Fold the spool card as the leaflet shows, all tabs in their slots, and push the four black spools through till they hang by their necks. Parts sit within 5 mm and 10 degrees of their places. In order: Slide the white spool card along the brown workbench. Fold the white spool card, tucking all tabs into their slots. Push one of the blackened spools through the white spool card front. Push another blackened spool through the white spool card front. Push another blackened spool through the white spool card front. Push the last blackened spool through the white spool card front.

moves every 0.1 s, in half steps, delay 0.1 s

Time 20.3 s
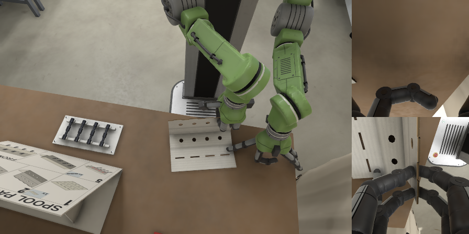C564 R539651324503600509492492599000t518501642i518513644m482514645r482501642e505595388 L572670298503596472599494487126t518599631i518388619m482522597r482603628e588611390

R496546502
R496550506500500496500t500513492i500474487m500471484
R496560508500500496500
R496558504 Li500516516
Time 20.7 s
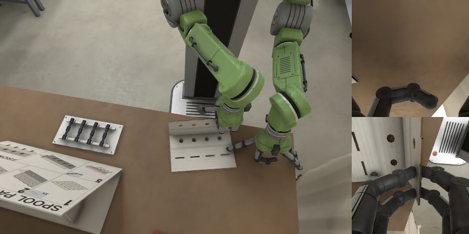C564 R539655325506599509492492599000t518504639i518516643m482516644r482504640e505597387 L572670298503596471599493488126t518599631i518389620m482522597r482603628e587610390

Rt500508496r500518488
hold
R496514490t500511494i500470486r500521485
R496506498496500498500t500509495i500477491m500476490r500518489 Li500516516
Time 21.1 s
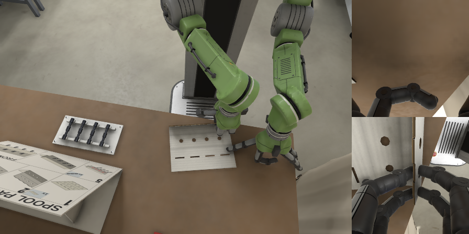C564 R539661325506599511492490599000t519502641i518517644m482516645r482502642e504599389 L572671298502596472599494488126t518599631i518388619m482522597r482603628e588611390

R495496516486500500500t500504498i500492498m500492497r500507496
R495488532474500501500t500500499i500501500m500501500r500501499
R495498534468502501500t500499499i500502500m500502500r500499499 Li500516516
R495512528464502501500t500498500i500502500m500502500r500498500
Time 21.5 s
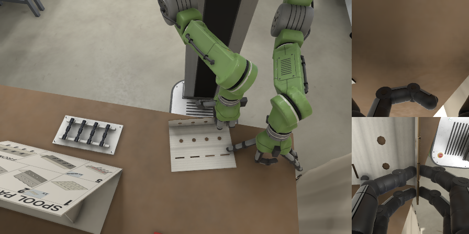C564 R539659328506600501492500600000t519502641i518517645m482517645r482502642e501601397 L572671297502596472599494487126t518599631i518387618m482522597r482603628e588611390

R497524518464502503500t500497501i500502500m500501500r500497501
R498530506464502503500t500491502i500506500m500505500r500491501
R498524488464500499500t500476504i500513501m500512501r500475503 Li500516516
R501516474464500497500t500472504i500517502m500516501r500465503
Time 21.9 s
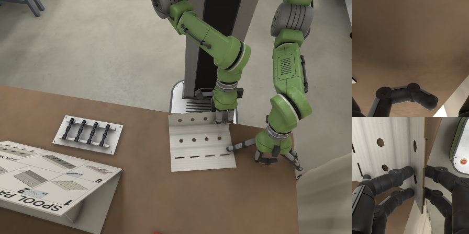C564 R539663331504595470493530595011t519495642i518522645m482521645r482496643e494607412 L572670298502596472599494487126t518599631i518388619m482522597r482603628e588611390

R501506462464502497500t500480503m500512501r500474503
R501500454468500497500i500506501m500506500r500489501
R501500454480500497500i500504501m500500501r500500501 L502526506
R501500456494500498500
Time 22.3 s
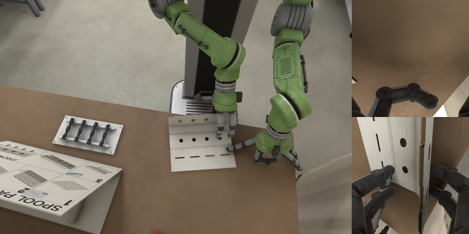C564 R539663323505586450494550586047t519471646i518534646m482534646r482468646e491610416 L572670298502596472599494487126t518599631i518388619m482522597r482603628e588611390

R501494460510500498500i500504501m500498500
R501486464522500499500
R499480468528498497500i500501500m500497499
R499480470532498497500i500498500m500496500
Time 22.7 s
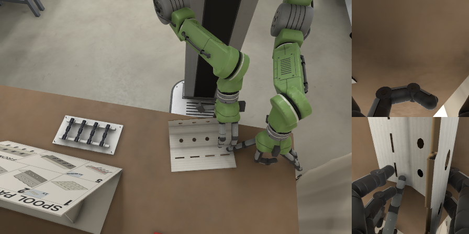C564 R540661314506590458495543590051t519471646i518538647m482536647r482470647e496610409 L572670297502596472599494487126t518599631i518388619m482522597r482603628e588611390

R501484470532498497500i500496500m500494500
R501486468532498499500i500495500m500492499
R501492468536498501500i500494500m500490499
R501494472534498501500
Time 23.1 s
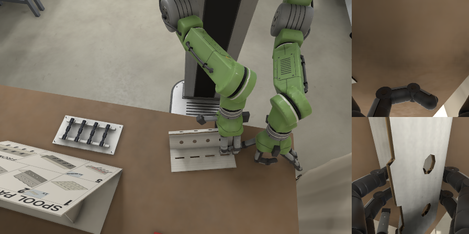C564 R540658310508597478494523597050t519471646i518537647m482538647r482470647e503604393 L572670298502596472599494487126t518599631i518388619m482522597r482603628e588611390

R498490512508500500500i500494499m500490498
R494478552480502499500m500491498
R494444554478502497500m500492498 Li500516516
R495414538486502498500i500501500m500495499 Li500516516
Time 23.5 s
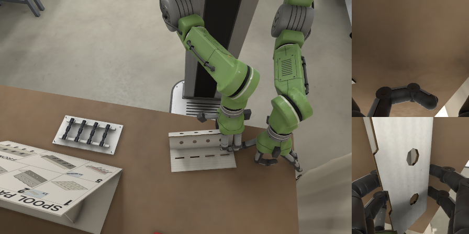C564 R540654314508598482494518598044t519471646i518531646m482530646r482470647e503603392 L572671297502596472599494486126t518599631i518388618m482522597r482603628e588611390

R497418544488502500500i500500501m500497500 Li500516516
R496438562484502499500m500503501 Li500516516
R495476584480502499500i500499500
R493512598476502499500
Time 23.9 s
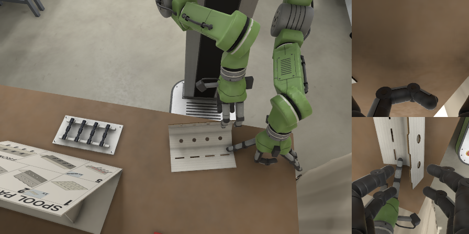C564 R539638325509595469495531595044t519471646i518531647m482528646r482470647e498601405 L572670297502596472599494487126t518599631i518388619m482522597r482603628e588611390

R491542588476502499500e427538596 Li500516516e494504504
R492558566478502497500
R495564530480500497500
R500558492480500499500
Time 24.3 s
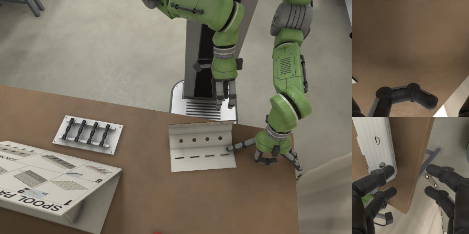C564 R538647342510588453497548588043t519471646i518530647m482530646r482470647e483607425 L571670298503596471599494487126t518599631i518388619m482522597r482603628e588610390

R504532452480502499500
R504506432482502497500
R504496450490500498500
R501498482496500500500
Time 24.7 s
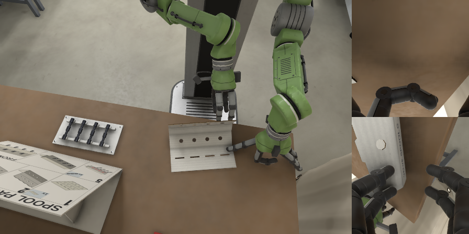C564 R539652332510580441498559581043t519471646i518530647m482530646r482470647e482611426 L572670297502596472599494487126t518599631i518388619m482522597r482603628e588610390

hold
hold
hold
hold
R498502498
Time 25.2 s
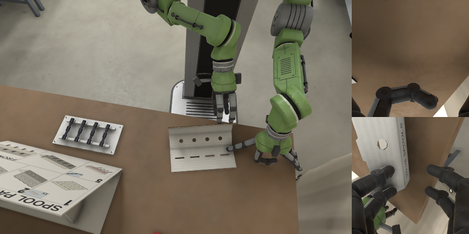C564 R539652331510580440498560580043t519471646i518530647m482530646r482470647e483612426 L572670297502596472599494487126t518599631i518388619m482522597r482603628e588610390

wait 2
R500502498t500490500i500491500m500492500r500489500
Rt500478500i500490499m500493501
Rt500478500i500487497m500493501r500489500
Rt500478498i500487496m500492500
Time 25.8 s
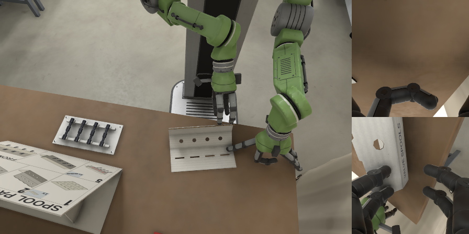C564 R539652331510580440498560580047t519461646i518524646m482525647r482463647e483612425 L572670297502596472599494487126t518599631i518388619m482522597r482603628e588610390

Rt500478496i500487496m500493500
Rt500480496i500487495
Rt500489498i500488494
Rt500502503i500488494
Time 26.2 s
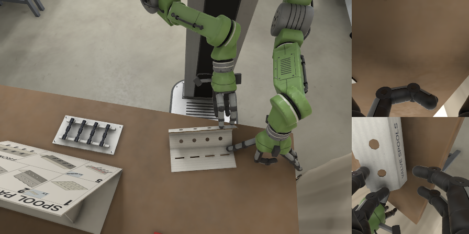C564 R539652331510580440498560580060t519433643i518509642m482517647r482458647e483612425 L572670297502596472599494487126t518599631i518388619m482522597r482603628e588610390

Rt500505504i500489493
Rt500503504i500489493r500499500
R498502498t500504503i500489492r500498499
Rt500504504i500490492
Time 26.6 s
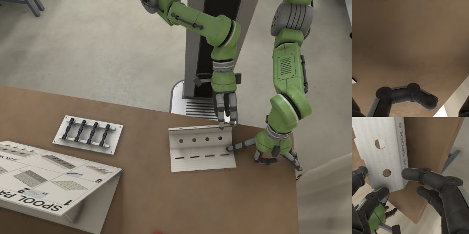C564 R539652331510580440498560580046t519433646i518495633m482517647r482458647e483612426 L572670297502596472599494487126t518599631i518388619m482522597r482603628e588610390

R498504496500500500500t500498502i500487487r500499500
R499514482490500502500t500493499i500490488
R499526468482500505500t500487495i500493490r500501501
R501532462482502503500t500498498i500496492
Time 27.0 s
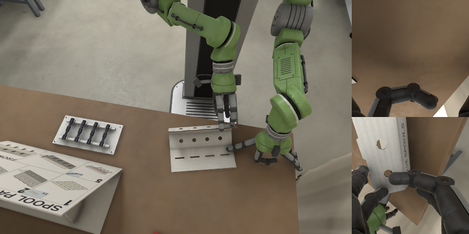C564 R539653329509578438498563578034t519431649i518481621m482516647r482456646e483613426 L572670298502596472599494487126t518599631i518388619m482522597r482603628e588610390

R501534462486502500500t500505500i500498493r500503501
R501526464494500500500t500509501i500499493r500504501
R501518464504500500500i500500493r500506500
R501510462516500501500i500500494r500507500
